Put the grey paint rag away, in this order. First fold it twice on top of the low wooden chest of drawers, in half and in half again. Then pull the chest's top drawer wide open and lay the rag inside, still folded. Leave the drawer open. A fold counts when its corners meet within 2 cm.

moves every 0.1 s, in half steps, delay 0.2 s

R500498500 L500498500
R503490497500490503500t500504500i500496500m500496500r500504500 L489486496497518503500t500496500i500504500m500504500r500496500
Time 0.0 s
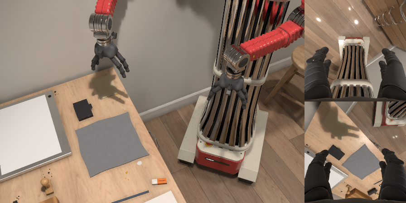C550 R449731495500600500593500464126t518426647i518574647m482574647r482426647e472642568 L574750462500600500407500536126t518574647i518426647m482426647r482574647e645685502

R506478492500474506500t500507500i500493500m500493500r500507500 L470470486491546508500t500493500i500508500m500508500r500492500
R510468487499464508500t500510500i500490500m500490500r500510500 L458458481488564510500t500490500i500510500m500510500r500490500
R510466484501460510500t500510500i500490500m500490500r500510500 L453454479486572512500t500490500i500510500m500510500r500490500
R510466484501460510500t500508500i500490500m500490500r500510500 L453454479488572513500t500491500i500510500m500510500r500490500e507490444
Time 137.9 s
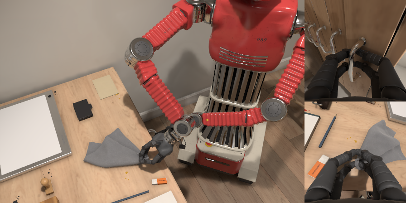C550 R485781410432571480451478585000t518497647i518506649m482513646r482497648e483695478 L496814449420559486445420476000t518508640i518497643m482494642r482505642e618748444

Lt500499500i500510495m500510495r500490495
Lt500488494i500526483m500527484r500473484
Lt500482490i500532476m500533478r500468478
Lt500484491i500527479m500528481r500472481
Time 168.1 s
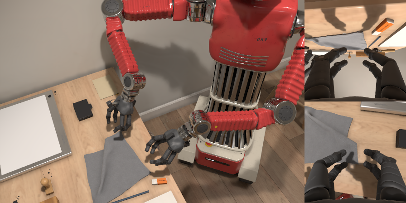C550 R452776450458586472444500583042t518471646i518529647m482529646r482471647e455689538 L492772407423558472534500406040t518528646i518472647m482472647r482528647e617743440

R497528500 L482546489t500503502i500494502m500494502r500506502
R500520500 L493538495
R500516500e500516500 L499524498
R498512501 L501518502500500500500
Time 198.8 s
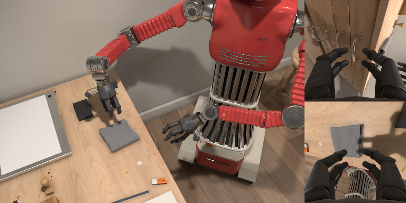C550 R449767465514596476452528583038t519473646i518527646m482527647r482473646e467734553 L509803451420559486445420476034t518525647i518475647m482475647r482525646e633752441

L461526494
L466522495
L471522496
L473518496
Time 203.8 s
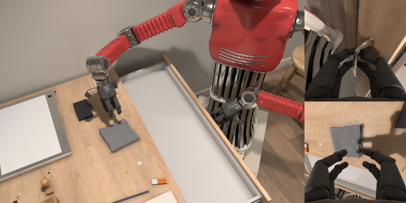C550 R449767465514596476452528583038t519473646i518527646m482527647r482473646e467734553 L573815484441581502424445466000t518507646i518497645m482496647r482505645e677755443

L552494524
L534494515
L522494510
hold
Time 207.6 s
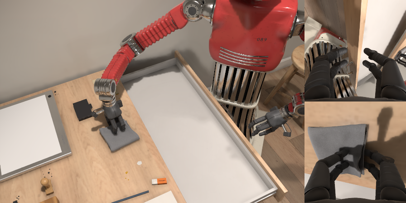C550 R451789458508599485450517585030t518477646i518523646m482523646r482477646e471741544 L609789449442581505423447466040t518528646i518472646m482472646r482528647e719709439

R505504493t500504500i500496500m500495500r500503501
R506504492t500503501i500496500m500495500r500503501
R506504492t500503501i500495500m500495500r500502501
R506504495t500503501i500495500m500495500r500502501
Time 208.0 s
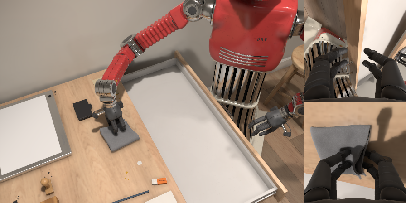C550 R452789457508599485450517585021t518483646i518520646m482519646r482482645e471741543 L609789449442581505423447466040t518528646i518472646m482472646r482528647e719709439

R506506495t500503501i500495500m500495500r500502501
R505506496t500503501i500495500m500495500r500502502
Rt500504501i500495500m500494500r500502502
Rt500504500i500494499m500493499r500503501
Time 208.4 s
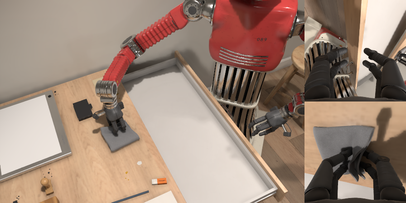C550 R452789456508599485450516585011t518488646i518516647m482515647r482487645e471742542 L609789449442581505423447466040t518528646i518472646m482472646r482528647e719709439

Rt500505500i500493499m500492499r500504500
R503506500t500501499i500497499m500497499r500505500
R503496500t500506497i500490496m500489495r500507497
R503486500t500518491i500474487m500473486r500522488
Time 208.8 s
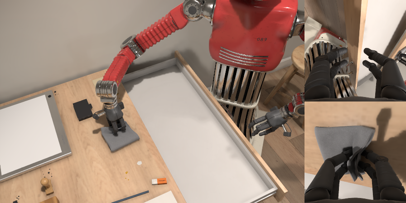C550 R453788456508599485450516585008t518490648i518515648m482514648r482489647e471742542 L609789449442581505423447466040t518528646i518472646m482472646r482528647e719709439

R505470496503500500500t500527484i500462476m500460475r500535477
R508454491t500530482i500459473m500458472r500538474e496494480
R510438481504500502500t500529482
R516432476505500503500e486474462
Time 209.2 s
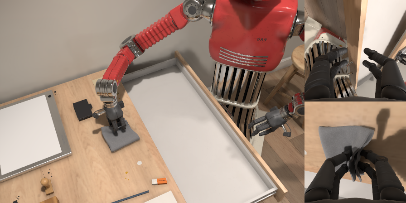C550 R453785455508599487450515585004t518492646i518513646m482511647r482491646e471741541 L609789448442581505423447466040t518528646i518472646m482472646r482528647e719709439

R516426473505500503500e476456465
R518426474505500503500e471446467
R516430476505500503500e474444467
R515432474505500503500e479446466
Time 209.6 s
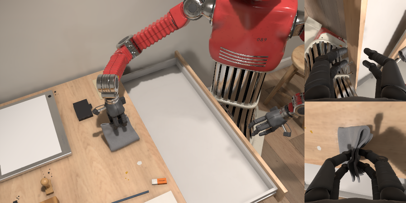C550 R457769449505599491449511586004t518493646i518513646m482511647r482491646e466733533 L609789448442581505423447466040t518528646i518472646m482472646r482528647e719709439

R508456485e488466476
R505484496
hold
hold
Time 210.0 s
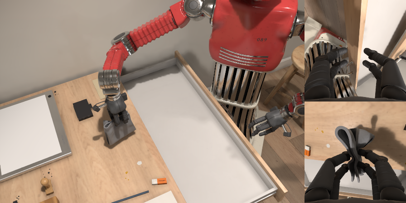C550 R459760446504600493449508586004t518493646i518513646m482511647r482491646e463725528 L609789448442581505423447466040t518528646i518472646m482472646r482528647e719709439

L501498502501500502500
hold
L501498502500500500500
hold
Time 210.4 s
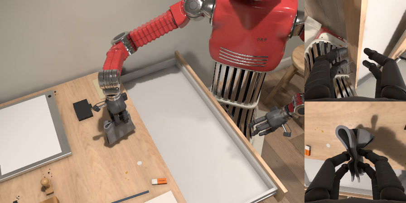C550 R459760446504600493449508586004t518493646i518513646m482511647r482491646e463725528 L609789449441581506423446466040t518528646i518472646m482472646r482528647e719709439

hold
hold
hold
hold
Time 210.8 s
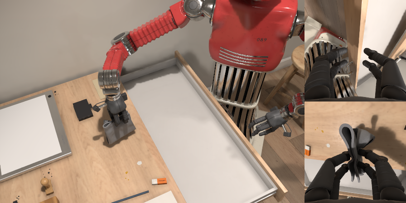C550 R459760446504600493449508586004t518493646i518513646m482511647r482491646e463725528 L609789449442581506423447466040t518528646i518472646m482472646r482528647e719709439

hold
hold
hold
hold
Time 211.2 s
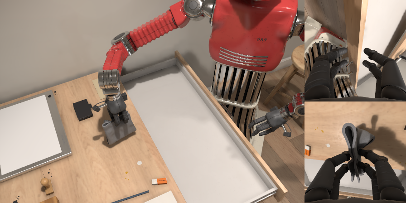C550 R459760446504600493449508586004t518493646i518513646m482511647r482491646e463725528 L609789449442581506423447466040t518528646i518472646m482472646r482528647e719709439

hold
hold
hold
hold
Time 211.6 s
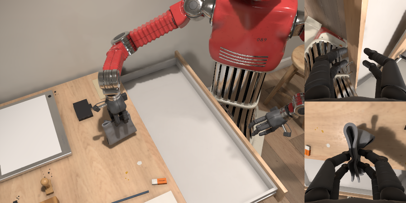C550 R459760446504600493449508586004t518493646i518513646m482511647r482491646e463725528 L609790449442581506423447466040t518528646i518472646m482472646r482528647e719709439

hold
hold
hold
hold
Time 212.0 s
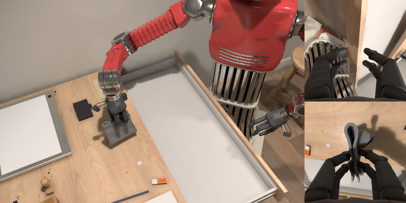C550 R459760446504600493449508586004t518493646i518513646m482511647r482491646e463725528 L609790449442581506423447466040t518528646i518472646m482472646r482528647e719709439

hold
hold
R506496498
R540496479501502502500e500490479
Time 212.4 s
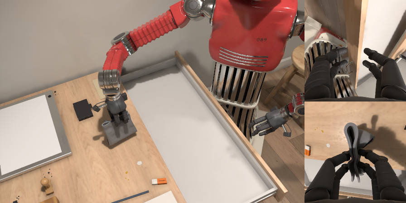C550 R459760446504600493449508586004t518493646i518513646m482511647r482491646e463725528 L609790449442581506423447466040t518528646i518472646m482472646r482528647e719709439

R578496459e499478462
R598496448503504503500e503476448 L500498500
R602498447503506500500e511482438
R602498447503506500500e520490431
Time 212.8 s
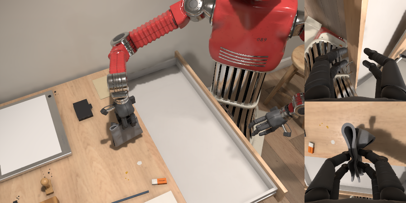C550 R469760440503600494450506587004t518493646i518513646m482511647r482491646e463723524 L609790449442581506423447466040t518528646i518472646m482472646r482528647e719709439

R602496447503504500500e523490428
R602496447501504502500e529490426
R599496447501506502500e533488425
R601496448503506500500e539486422
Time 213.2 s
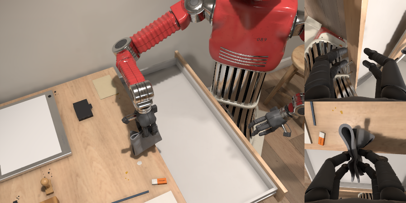C550 R490761429502600497454504588004t518493646i518513646m482511647r482491645e467720510 L609790449442581506423447466040t518528646i518472646m482472646r482528647e719709439

R601498448503504500500e546490421
R603502449501504502500e549484424
R602510453501506502500e554488428
R594528465
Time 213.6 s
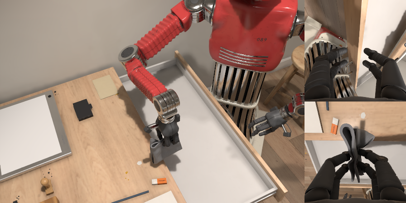C550 R514761417500600499457501590004t518493646i518513647m482511647r482491645e478717490 L609790449442581506423447466040t518528646i518472646m482472646r482528647e719709439

R582550480500502500500
R571570494
R559580508
R535578528
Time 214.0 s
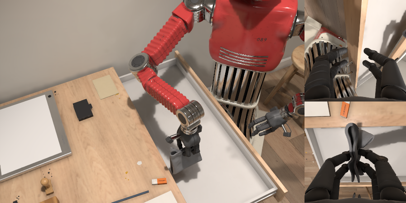C550 R532771411500600500459500591004t518493646i518513647m482511647r482491645e488721481 L609790449442581506423447466040t518528646i518472646m482472646r482528647e719709439

R513568546
R491556560
R476546570
R469540571497502497500
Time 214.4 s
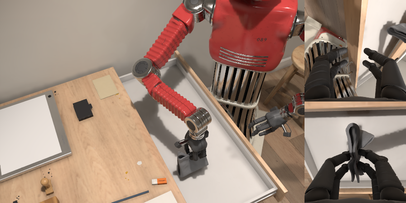C550 R536785418500600499459501591004t518493646i518513647m482511647r482491645e489727484 L609790449442581506423447466040t518528646i518472646m482472646r482528647e719709439

R471540567495502497500
R472542563493500498500
R474544565492500497500
R476540558492500497500
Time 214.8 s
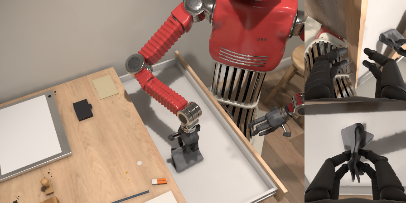C550 R530794432501600496459504591004t518493646i518513647m482511647r482491645e480732497 L609789449442581506423447466040t518528646i518472646m482472646r482528647e719709439

R479538549493500495500
R483536541493500495500
R485532531495500497500
R490526522496500498500
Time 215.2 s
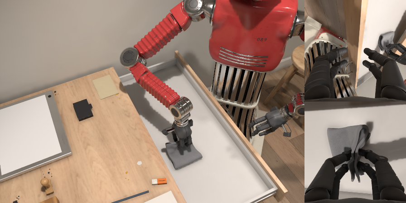C550 R525803443504599491459510591004t518493646i518513646m482511647r482491645e473734512 L609790449442581506423447466040t518528646i518472646m482472646r482528647e719709439

R495520512
R497510505
hold
hold
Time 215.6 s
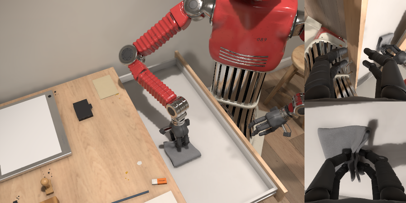C550 R523809447505599488459513591004t518493646i518513646m482511647r482491645e472736518 L609790449442581506423447466040t518528646i518472646m482472646r482528647e719709439

R501496502
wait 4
Rt501526484i500461475m500461474r500536476
R500498503t501513492i500476487m500476486r500521488
R498498504t501490499i500502498m500503498r500494499
R497498508t500477500i500517500m500519500r500479501
R497496508t500476501i500521500m500521500r500477501
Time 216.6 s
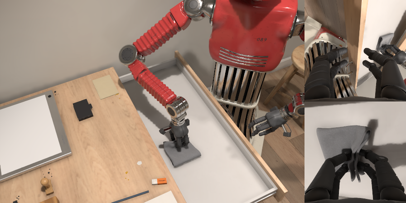C550 R523809447505599488459513591005t518491646i518513646m482511647r482491646e471736519 L609790449442581506423447466040t518528646i518472646m482472646r482528647e719709439

R498496510t500483501i500518501m500519500r500480501
R498496510t500495500i500507500m500508500r500492500
R496498511t500501500i500501500m500501500r500499500
R495498510
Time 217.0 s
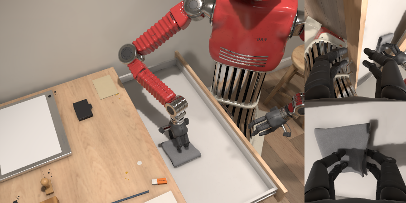C550 R523809449505599488460513591048t518467647i518532646m482532646r482468646e471735520 L609790449442581506423447466040t518528646i518472646m482472646r482528647e719709439

R495496510
R497496508
R498496507
R498498507
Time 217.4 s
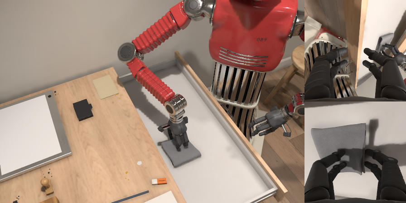C550 R522809451505599488460513591047t518469647i518532646m482531647r482468646e470735522 L609790449442581506423447466040t518528646i518472646m482472646r482528647e719709439

R498498507
hold
hold
hold
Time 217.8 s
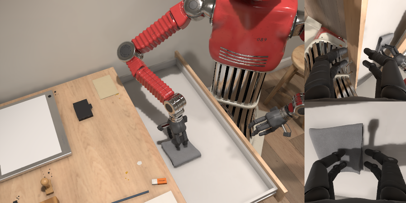C550 R521809452505599488460513591047t518469647i518532646m482531647r482469646e469734523 L609789449442581506423447466040t518528646i518472646m482472646r482528647e719709439

R500478503
R498460507
R492446515
R490442525
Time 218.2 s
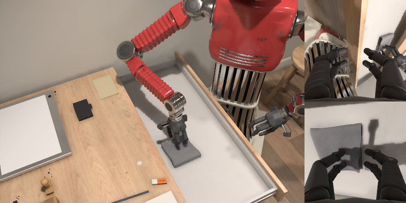C550 R521806452505599488460513591047t518469647i518532646m482531647r482469646e469734523 L609790449442581506423447466040t518528646i518472646m482472646r482528647e719709439

R484436540497500500500
R479432552496500498500
R474428559496500498500
R476428558496500498500
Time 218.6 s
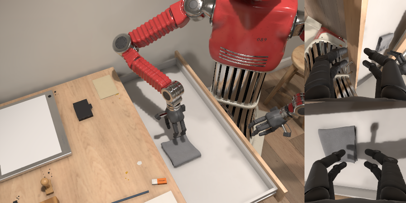C550 R518792460506599486460515590047t518469647i518532646m482531647r482469646e463725532 L609790449442581506423447466040t518528646i518472646m482472646r482528647e719709439

R476426558
R477430556497500497500
R486458536
hold
